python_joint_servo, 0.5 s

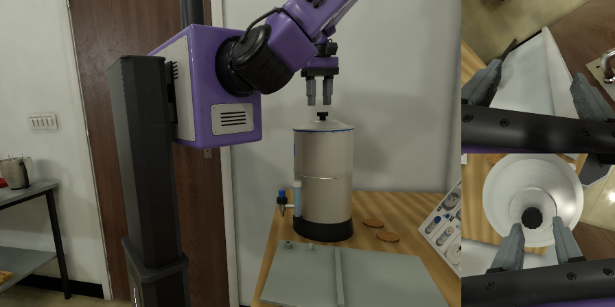R joints 145 39 56 121 101 91 149, 385 -120 401, 0 0 -100, -93 36 0, 40. L joints 148 110 47 136 -36 -144 89, 325 385 313, 0 0 -100, 0 100 0, 94. Torso joints 846. Base. Camera -271 -642 398, 53 83 -17, 84 -55 -6
right.servo_j([2.530, 0.676, 0.983, 2.107, 1.770, 1.587, 2.594])
right.gripper.move(0.040)
left.servo_j([2.580, 1.924, 0.815, 2.366, -0.625, -2.520, 1.556])
left.gripper.move(0.094)
torso.move(0.846)
base.move(0.000, 0.000, 0.000)

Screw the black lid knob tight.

right.servo_j([2.469, 0.617, 1.116, 2.117, 1.774, 1.613, 1.696])
right.gripper.move(0.070)
